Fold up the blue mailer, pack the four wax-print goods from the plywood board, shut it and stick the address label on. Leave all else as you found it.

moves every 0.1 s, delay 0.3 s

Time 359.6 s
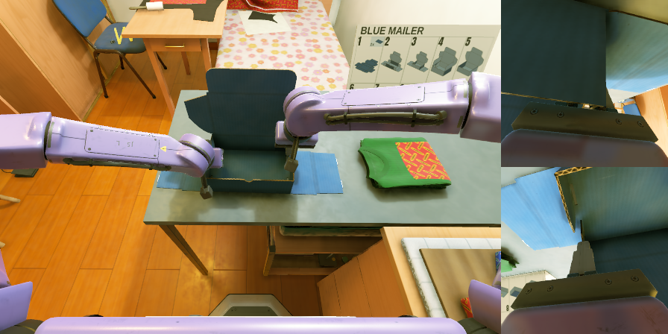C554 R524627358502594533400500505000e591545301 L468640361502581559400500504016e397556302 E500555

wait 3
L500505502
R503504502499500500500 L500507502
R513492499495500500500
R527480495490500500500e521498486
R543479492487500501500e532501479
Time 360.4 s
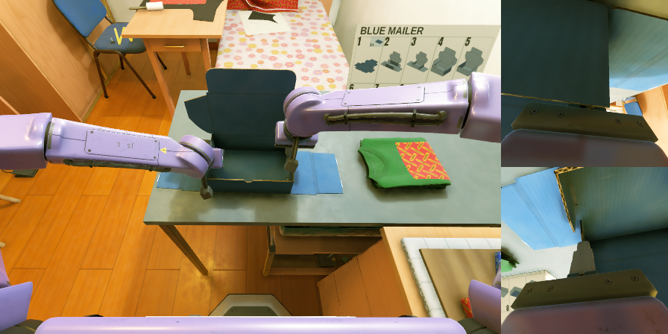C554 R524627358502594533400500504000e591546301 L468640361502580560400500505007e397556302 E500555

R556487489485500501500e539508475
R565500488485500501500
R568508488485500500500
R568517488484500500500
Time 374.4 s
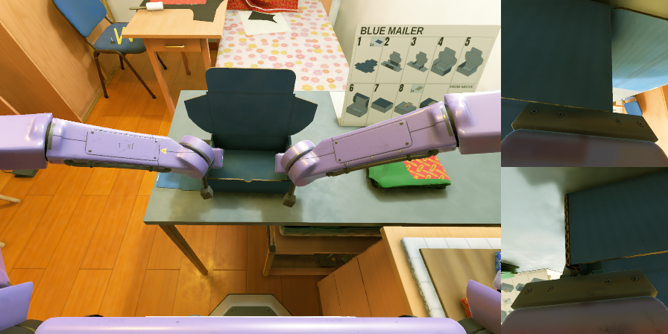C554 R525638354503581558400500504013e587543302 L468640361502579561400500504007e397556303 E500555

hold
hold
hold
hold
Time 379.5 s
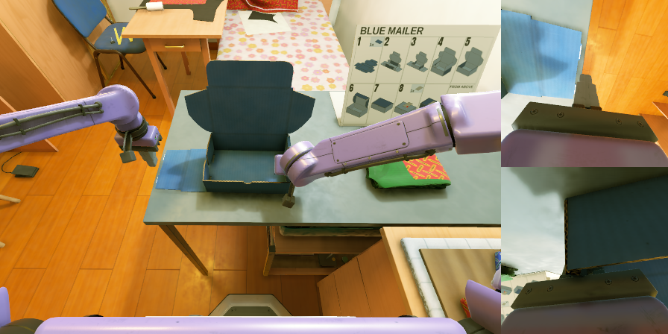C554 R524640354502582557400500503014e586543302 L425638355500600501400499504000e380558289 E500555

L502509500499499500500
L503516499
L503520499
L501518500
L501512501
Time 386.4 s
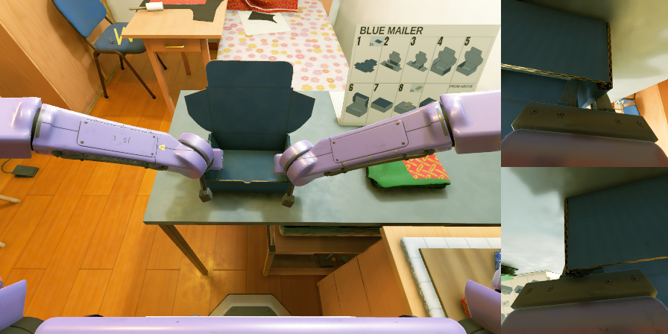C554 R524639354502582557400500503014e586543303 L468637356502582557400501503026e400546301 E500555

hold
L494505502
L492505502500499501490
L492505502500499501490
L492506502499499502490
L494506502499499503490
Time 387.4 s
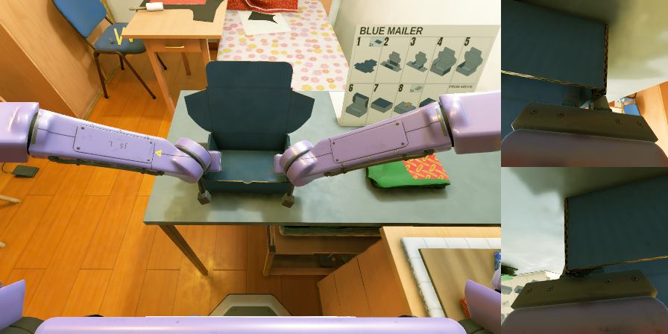C554 R524639354502582557400500503014e586543303 L467637356504580559400502503018e398547300 E500555

L494512502499500503492
L494515502499500503492
L494518502
L494520502
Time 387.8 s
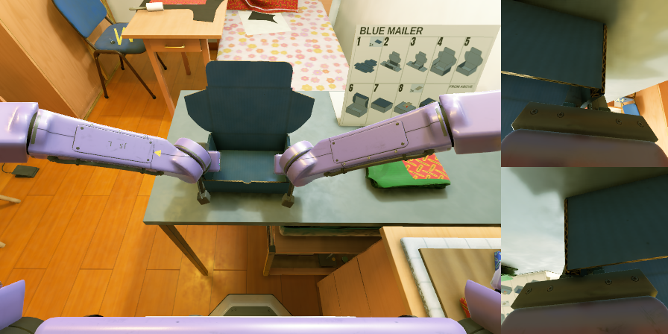C554 R524639354502582557400500503014e585543303 L467637356503580559400502503016e398547300 E500555

L494522502499499502500
hold
hold
L495516503499500502504
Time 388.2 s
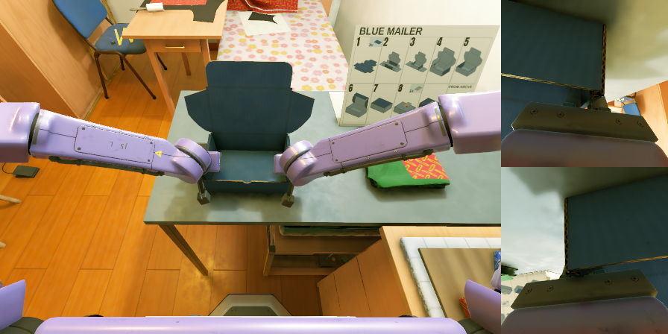C554 R524640355502582557400500503014e585543303 L467638356503580560400501503017e399548301 E500555

L495516503499500502500
hold
L495515503500500501507
hold
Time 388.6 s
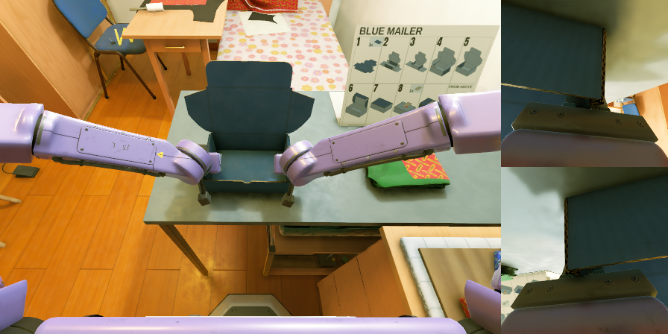C554 R524639355502582557400500503014e585543303 L467639356503581559400501503016e399548302 E500555

L495514504
L496514504
hold
L497514504
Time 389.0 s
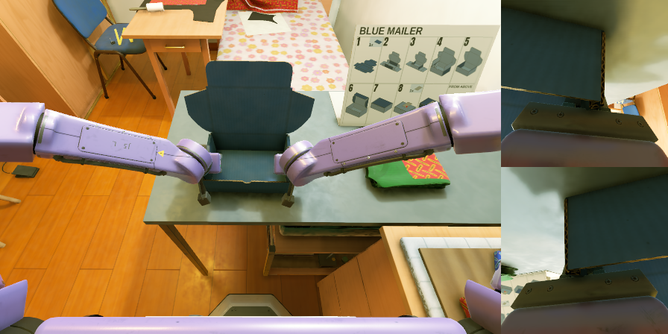C554 R524639355502582557400500503014e586543303 L467639356502582557400501503016e399547302 E500555

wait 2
L498505504502499501514
L498498504503499501504
L498496504
L497496504503500501480
hold
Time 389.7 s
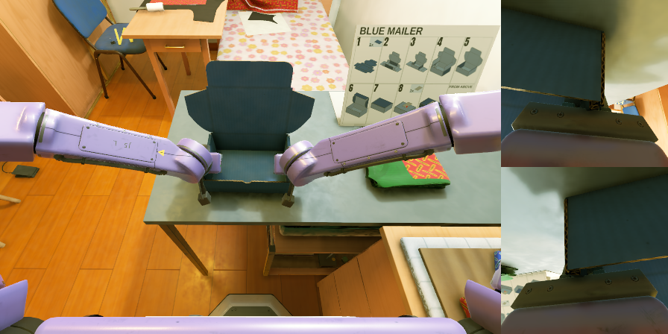C554 R524639354502582557400500503014e586543303 L467639355502583556400501503020e400547301 E500555

L498499504
hold
hold
L497500503
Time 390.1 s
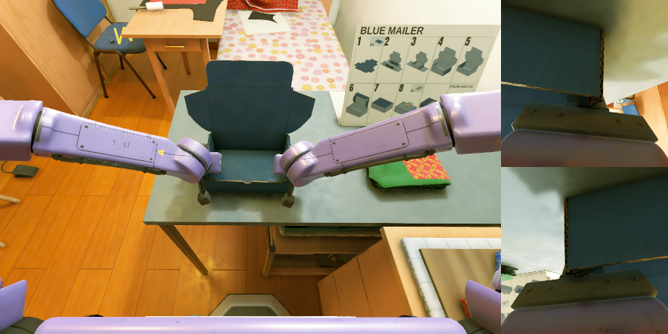C554 R524639354502582557400500503014e586543302 L467638355501582557400500503013e400546301 E500555

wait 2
L497502504
L497505504
L497507504
L497510504
L497512503
L496514503
hold
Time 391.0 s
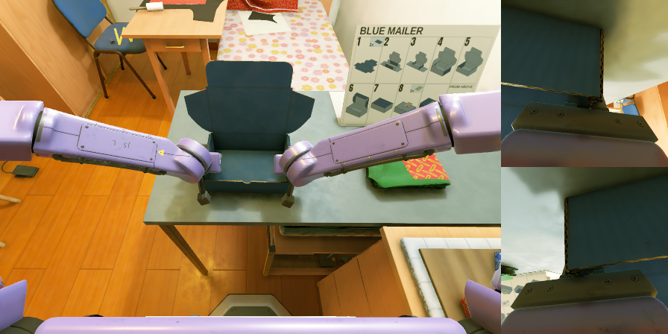C554 R524639354502582557400500503014e586543303 L466639356502582557400500503013e400546301 E500555

L496514503501500500505
hold
L497514503
hold
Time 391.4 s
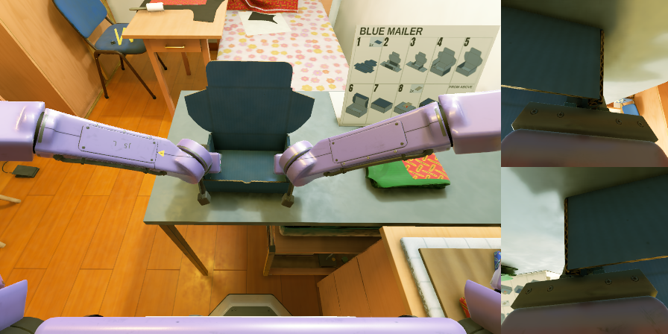C554 R524639355502582557400500503014e586543303 L466639356502581558400500503014e400547302 E500555

hold
hold
L497512503501500500509
L497513503501500500490
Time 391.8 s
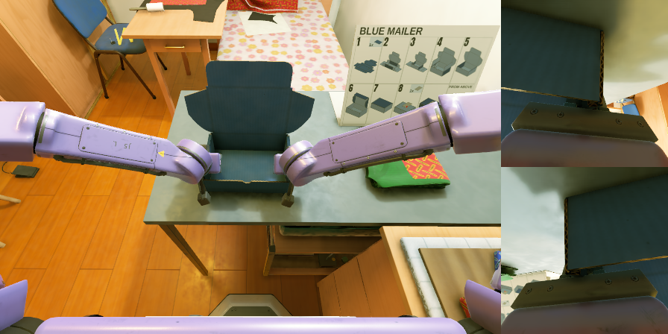C554 R524639355502582557400500503014e586543303 L466639356502582558400500503014e400547302 E500555

L497512504503500500497
L498512504503500500493
L498513504
L499513504503500500493
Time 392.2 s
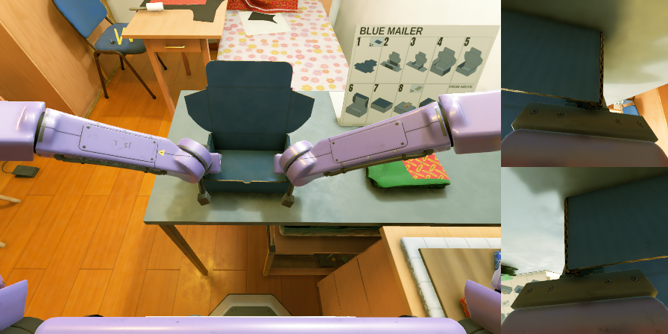C554 R524639355502582557400500503014e586543303 L466640356502582557400500503014e400547302 E500555

L499513504503500500515
hold
L498513504503500501487
hold
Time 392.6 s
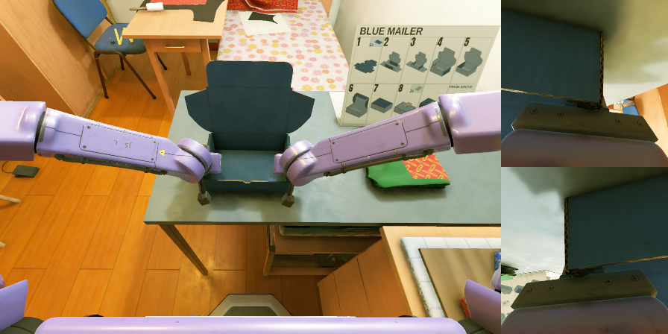C554 R524639355502582557400500503014e586543303 L467640356502582557400500503014e400547302 E500555

hold
hold
hold
hold
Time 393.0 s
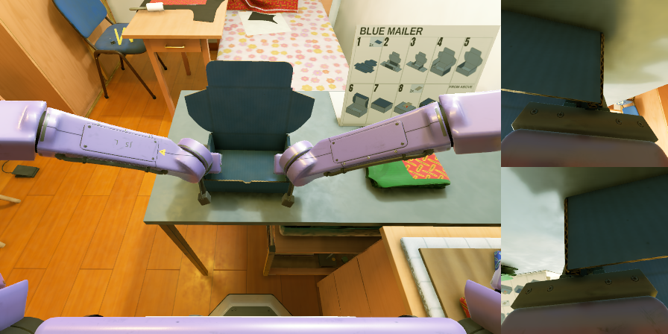C554 R524639355502582557400500503014e586543303 L467640356502583556400500503015e401547302 E500555

R501503502502500500515 L499505505e498507502
R501500503502500500520 L499499504504500500520
R501499503 L500498504
L500498504
R501500502
R501499501 L500499503
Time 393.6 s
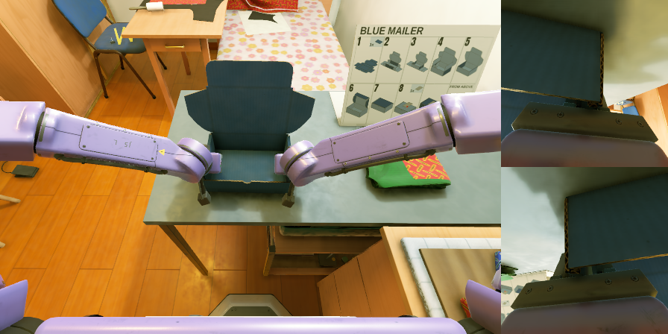C554 R524639354502582558400500503034e586543302 L467639355502583556400500503035e400547301 E500555

R501489500 L500488501
R501475498500500500500e507487489 L499474499500499500500
R501456492494500500500e513477479 L498454492494499500500
R504443484487499500500e520473471 L495441484488499501500
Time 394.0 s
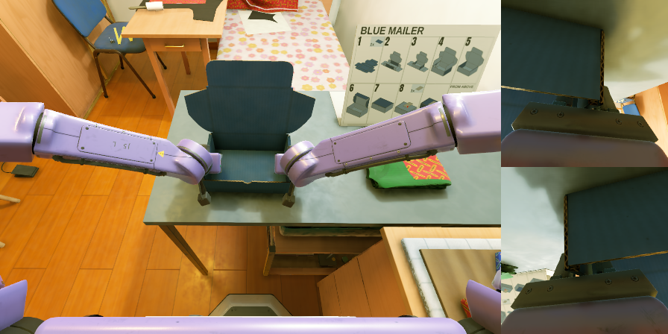C554 R525638354502581558400500503034e587542301 L467638355502581558400500503035e400547300 E500555

R515441473480499500500e530476463 L485440472480499501500e478473465
R528448464475499500513e539485459 L473448462475499501512
R540460456471498501500e545497458 L462460453471499500500
R547469452469498501519e545505459 L455469448469499500522
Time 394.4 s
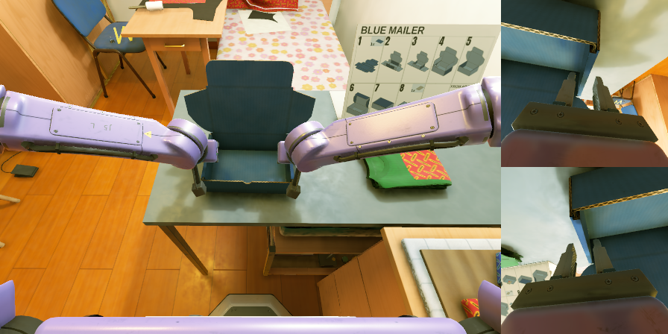C554 R526624351502585552400501503034e590536296 L466624352501585552400499502035e397540295 E500555

R551475449468498501500e542510461 L450475445468499500500
R550478450469498501500e535512465 L451478447469499500500
R537485463476498501500 L465485461477500500500
L481492478486500500500
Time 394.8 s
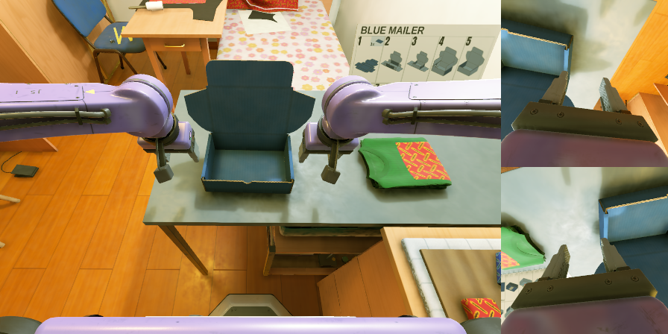C554 R538611338501597525400501502060e604533282 L453611338500597525400500501060e386536282 E500555

hold
R503500498 L497500498
hold
hold
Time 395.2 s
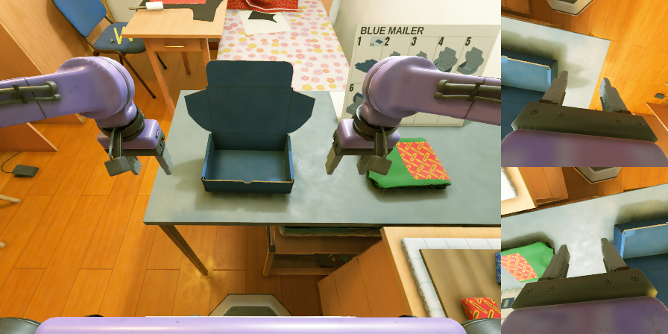C554 R550606327500600501400500500060e613537273 L443606326500600501400500500060e378539273 E500555

B500500499
B500500494
B500500487
B500500479
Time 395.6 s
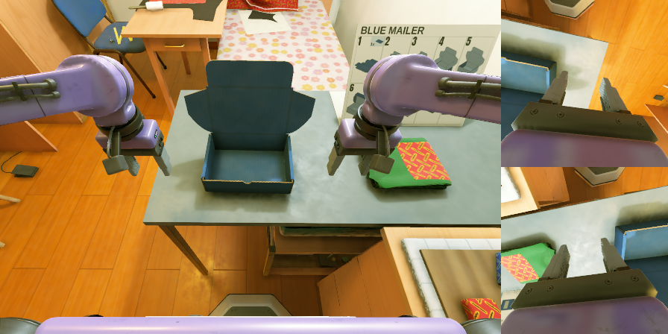C554 R550606326500600500400500500060e613537273 L442606326500600500400500500060e379539272 E500555

L501500500 B500500472
B500500465
L501500500 B500500459
B500500453
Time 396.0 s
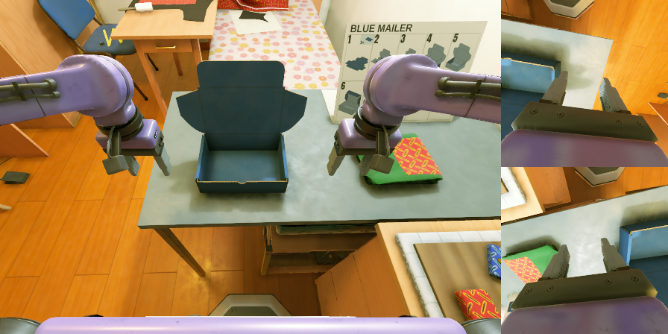C554 R550606326500600500400500500060e613537273 L442606326500600500400500500060e379539272 E500555

R501500500 B500500448
B500500443
R501500499 L501500500 B500500437
R501500499 B500500432
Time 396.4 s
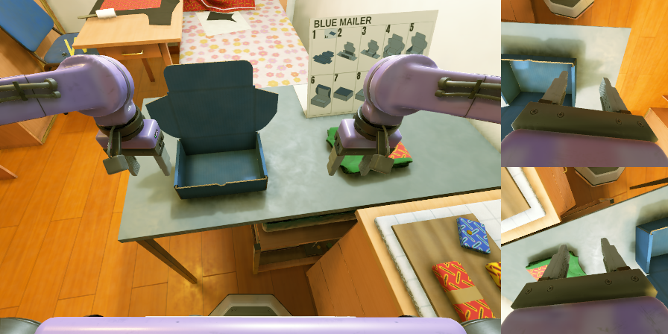C554 R550606326500600500400500500060e612537275 L442606326500600500400500500060e378538270 E500555

B500500428
B500500425
B500500422
B500500420
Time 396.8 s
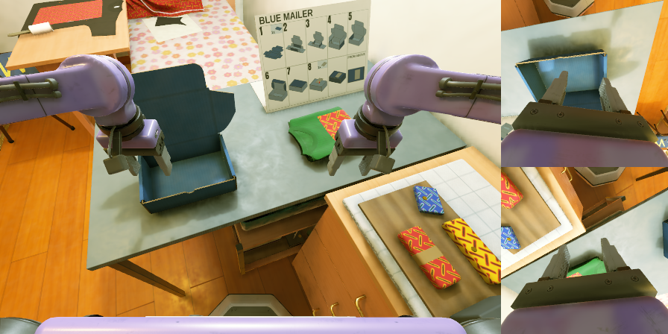C554 R550606326500600500400500500060e612537276 L443606326500600500400500500060e378538269 E500555

B500500417
B500500416
B500500415
L501500500500501500500 B500500415
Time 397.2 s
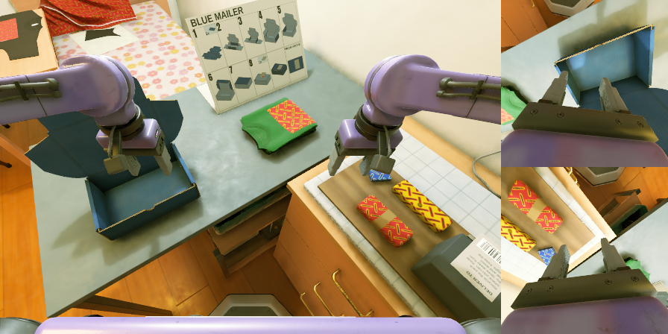C554 R550606326500600500400500500060e613537272 L443606326500600500400500500060e379538273 E500555

B500500414
B500500415
B500500417
B500500420
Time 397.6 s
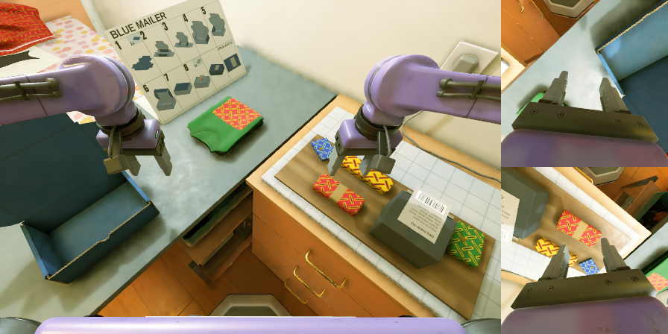C554 R550606326500600500400500500060e613537272 L443606326500600500400500501060e379538273 E500555

B500500422
B500500425
B500500429
L499500499 B500500434
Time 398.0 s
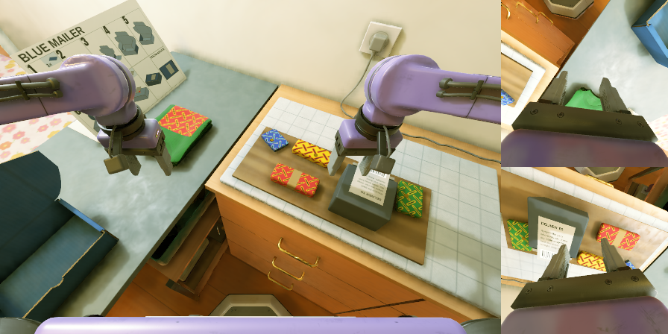C554 R550606326500600500400500500060e612537276 L443606326500600500400500501060e378538269 E500555

B500500438
B500500443
B500500449
B500500455
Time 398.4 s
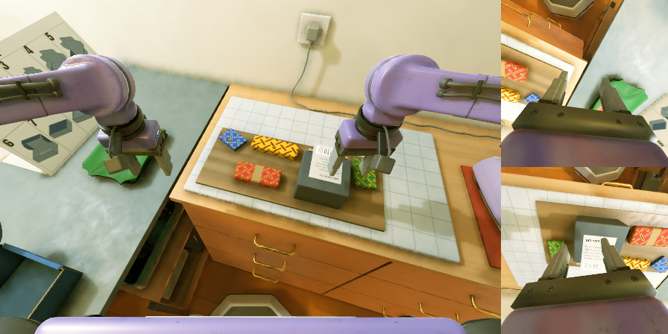C554 R550606326500600500400500500060e612537275 L443606326500600500400500501060e378538270 E500555

R499500500 B500500461
L499499500500499500500 B500500467
B500500474
B500500481
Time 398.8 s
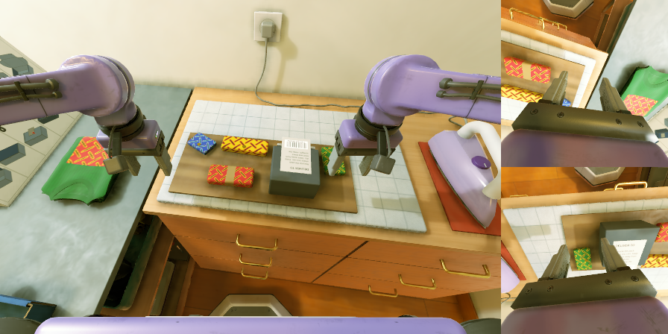C554 R550606326500600500400500500060e613537273 L442606326500600500400500501060e379538273 E500555

L499500500 B500500488
R499500501
hold
hold
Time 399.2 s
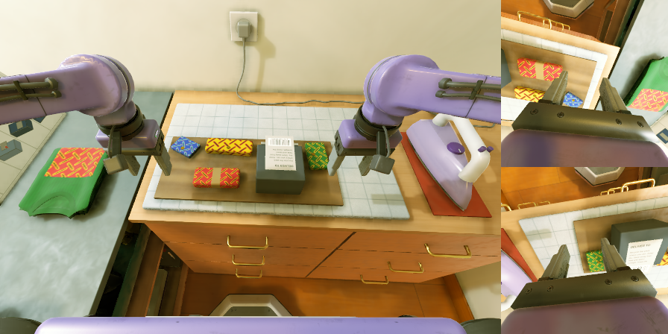C554 R550606326500600500400500500060e613537273 L442606326500600500400500500060e379538273 E500555

hold
L500500499
hold
hold
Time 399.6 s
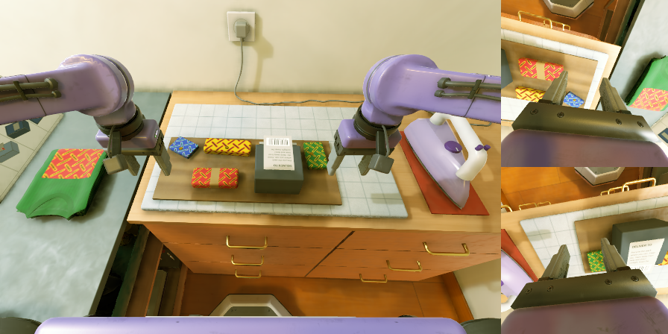C554 R550606327500600500400500500060e613537273 L442606326500600500400500500060e379538273 E500555

hold
L510501504500515500500
L521502509500529500500
L530504512500541500500e518500528
L534504514500545500505e520503531
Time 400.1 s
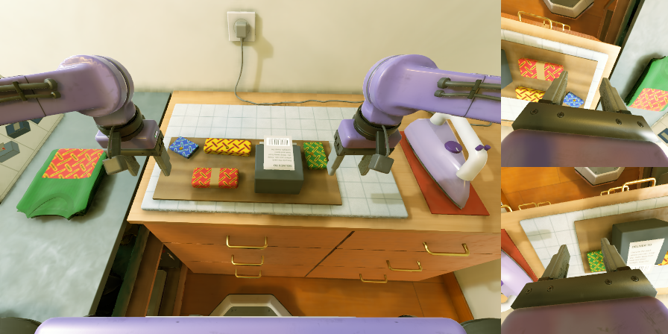C554 R550606327500600500400500500060e613537273 L442606326500600500400500500060e379538272 E500555

L534505514500546500500e520506531
L533505513500547499500e521507530
L533507513500547499500e520509529
L532509513500547499500e520512528
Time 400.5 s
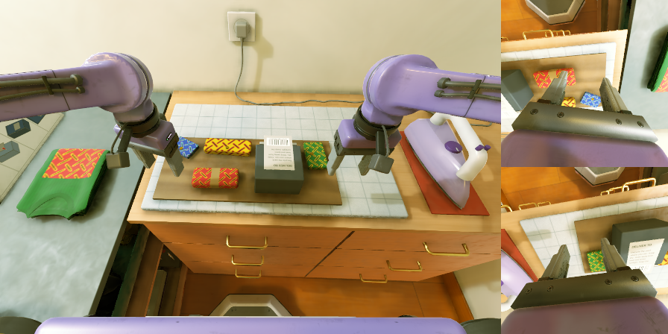C554 R550606327500600500400500500060e613537273 L451607330499600500410499543065e385538282 E500555

L531513513500547499500e520515528
L529517512501547500507e519519527
L526522510501547500500
L522527509501545499500
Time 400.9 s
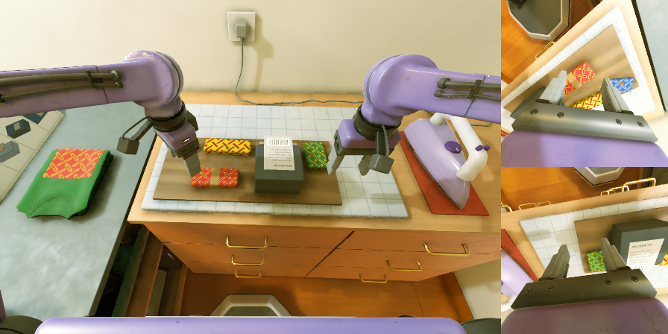C554 R550606327500600500400500500060e613537273 L460609334499600500438500578065e391540290 E500555

L517532508500533499500
L513534506500519499500
L508526504
L504515501501503500500e502510505
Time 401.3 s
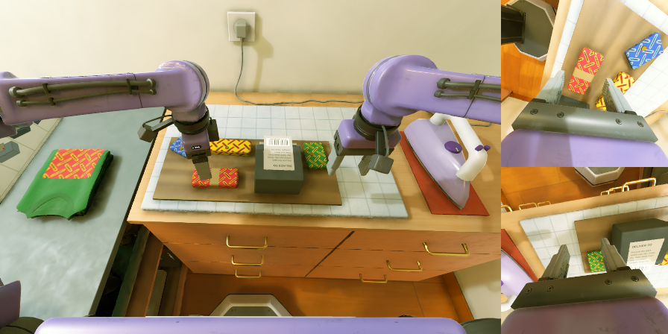C554 R550607327500600500400500500060e613537273 L470617338499600500491500600072e398549299 E500555

hold
hold
hold
hold
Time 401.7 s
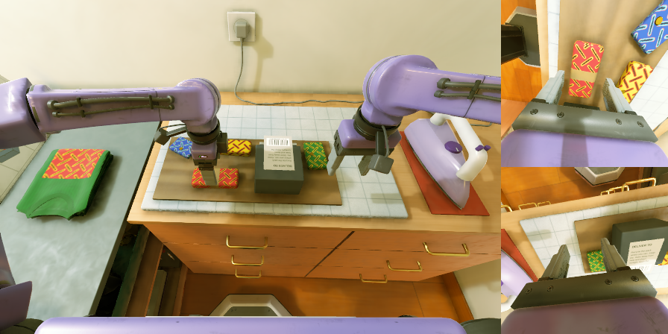C554 R550607327500600500400500500060e613537273 L472624339500600500502500600072e399552302 E500555

hold
hold
L500498499
hold
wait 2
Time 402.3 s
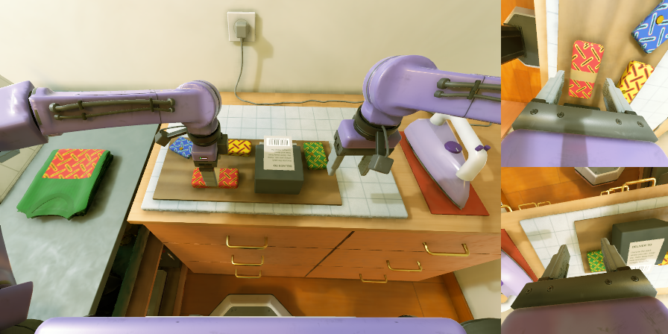C554 R550607327500600500400500500060e613537273 L472625339500600501502499600072e399553302 E500555

hold
L502510498
L502521497
L502528497
L501528498
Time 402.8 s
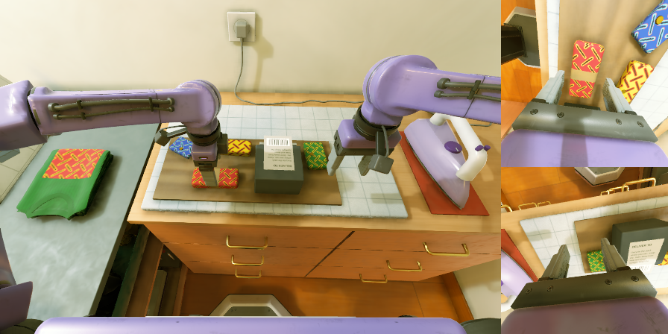C554 R550607327500600500400500500060e613537273 L472625339500600501502499600072e399553302 E500555

L500522499
L500516500
L500510499
L500505500500501500472e499506501
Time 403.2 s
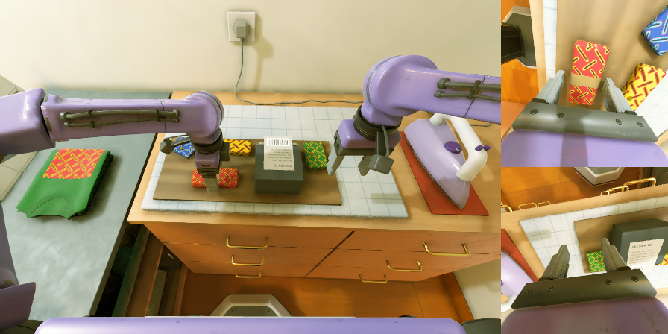C554 R550607327500600500400500500060e613537273 L473632338499600500502500600072e400555303 E500555

hold
hold
hold
hold
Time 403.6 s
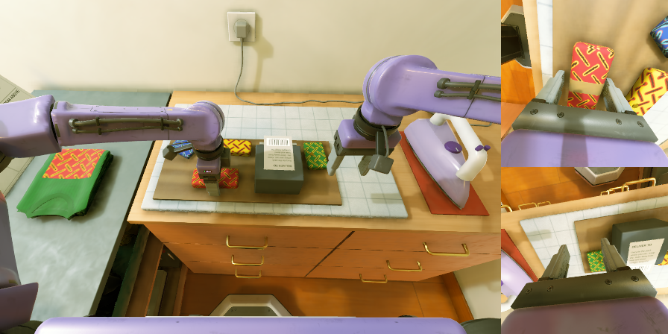C554 R550607327500600500400500500060e613537273 L473636338500600500503500600071e400557304 E500555

L500496500
L500489500
L500475499
L500463499
L500454499e498480492
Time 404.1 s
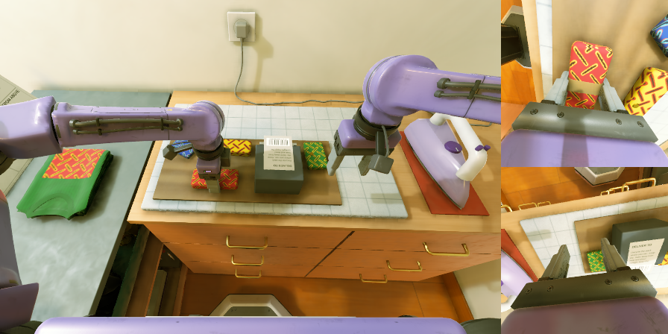C554 R550607327500600500400500500060e613537273 L473636338500600500503500600055e400557304 E500555

R499500503500500500507 L499451499500498500500
R496500522500499500500 L495449498499491500500
R492500543500499500514 L489450497499481500500
R490500559500498500500e470497537 L481460494499469500500e487475479
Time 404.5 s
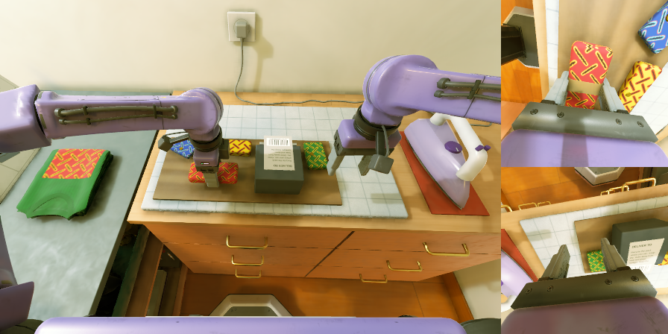C554 R550607327500600500400500500060e613537273 L473626338500600501503499600055e399552302 E500555

R489501564500498500500e467501540 L474473491500459500500e482479476
R490504562501498500500e468506539 L469486488500452500500e479484474
R491508555501498500500e471509534 L467493486500449500500e478487472
R493514543 L465496486499448500500e478489471
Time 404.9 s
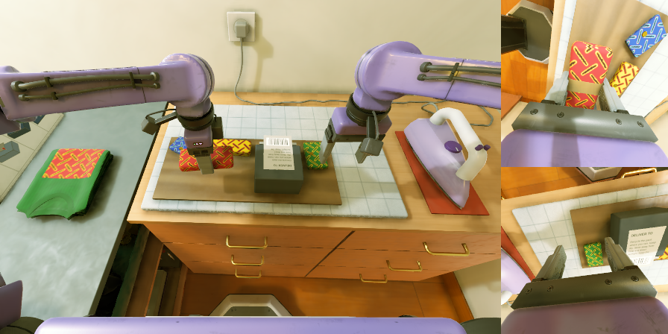C554 R548606337500600499400500499074e607535280 L470610337500600500486500599055e397544297 E500555

R495520530 L465498486499448500500e479491471
R497525518 L465498486499449500500e480493471
R499529509 L465499486499449501500e479495470
R500532503 L466499486499448501500e480497470
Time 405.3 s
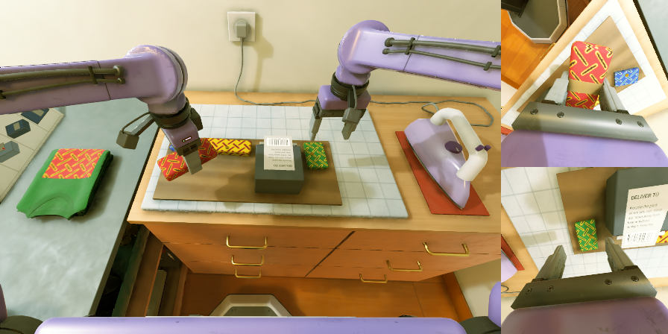C554 R545608355501600499400500496074e597537292 L460606333500600501437499578055e390539288 E500555

R500533501 L467499487499451501500
R500525500 L476500490500464500500
hold
hold
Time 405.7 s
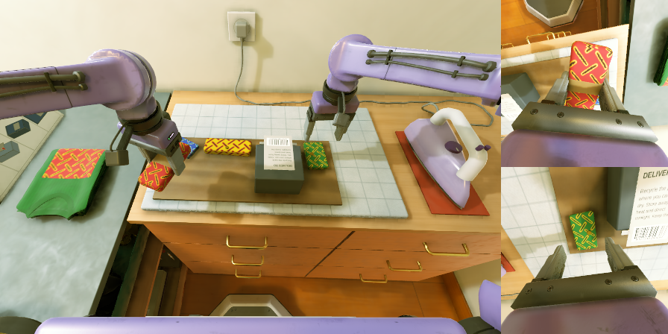C554 R545618360500600500400500496074e595543297 L448606328500600500403500524055e381537276 E500555

hold
hold
hold
hold
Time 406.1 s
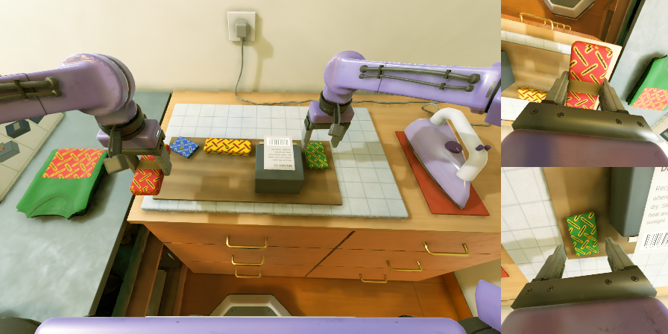C554 R545623360500600500400500496074e595544297 L443606326500600500400500501055e380537273 E500555

R500499499
R501499498
hold
hold
hold
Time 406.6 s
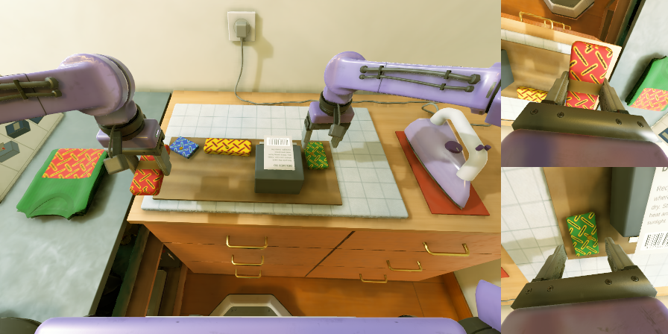C554 R545623360500600500400500496074e595544297 L443606326500600500400500501055e379537272 E500555

hold
R500512499
R500523497500501500500
R500530497
R499529499
